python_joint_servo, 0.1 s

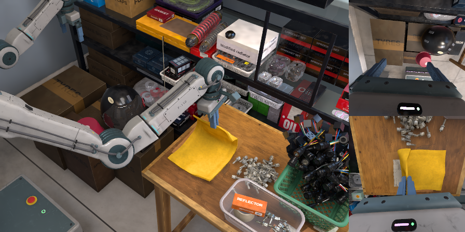R joints 43 36 67 19 -110 67, 643 -608 104, 2 -15 -99, -100 -9 0, 3. L joints 48 0 68 0 -116 0, 726 239 81, 0 0 -100, 0 -100 0, 110. Torso joints 633. Camera -96 -1052 977, 55 46 -70, 64 -77 -1
right.servo_j([0.754, 0.631, 1.172, 0.335, -1.921, 1.167])
right.gripper.move(0.003)
left.servo_j([0.840, 0.000, 1.180, -0.001, -2.017, -0.001])
left.gripper.move(0.110)
torso.move(0.633)

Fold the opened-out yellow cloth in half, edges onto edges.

right.servo_j([0.599, 0.746, 1.359, 0.516, -1.969, 1.241])
right.gripper.move(0.000)
left.servo_j([0.840, 0.000, 1.180, -0.002, -2.016, -0.001])
